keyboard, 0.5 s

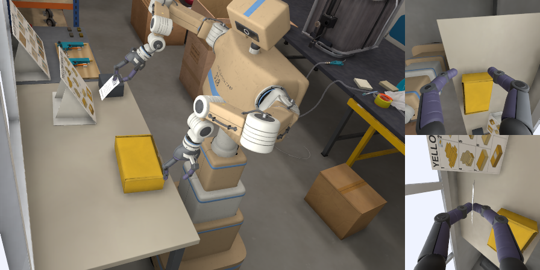R -193 851 1330, -61 76 -23, 71 65 28, 0, tips 0 -7 145, 0 6 146. L 100 907 868, -17 98 -6, -92 -18 -36, 59, tips 0 38 146, 0 -38 147. Base. Camera 1942, 13 62 77, 98 -21 0

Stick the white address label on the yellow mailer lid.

R> a1 w1 L> w1
